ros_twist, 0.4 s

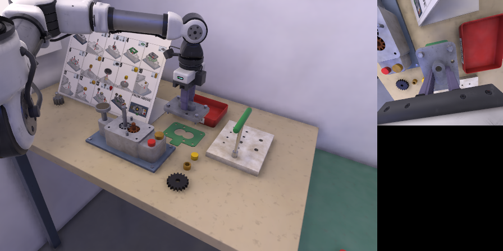R 734 -42 118, 0 0 -100, 100 1 0, 26. Base. Camera 124 -335 517, 74 34 -58, 46 -88 7

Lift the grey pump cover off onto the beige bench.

twist: {linear: {x: -0.059, y: 0.059, z: 0.153}, angular: {x: 0.00, y: 0.00, z: 0.00}}
gripper: {position: 0.000}
cmd_vel: {linear: {x: 0.000, y: 0.000}, angular: {z: 0.000}}
